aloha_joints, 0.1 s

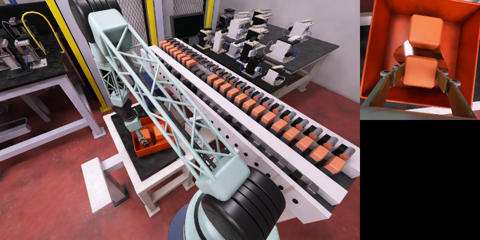R joints -6 63 108 -36 17 -34, 731 20 655, -5 -17 -98, -97 25 0, 99. Torso joints 155. Base. Camera 44 165 1582, 54 -38 -75, -57 -82 0
[-0.108, 1.091, 1.879, -0.622, 0.289, -0.601, 0.56, 0.155, 0.000, 0.000, 0.000]

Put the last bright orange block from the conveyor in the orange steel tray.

[-0.108, 1.091, 1.880, -0.623, 0.289, -0.600, 0.79, 0.155, 0.000, 0.000, 0.000]
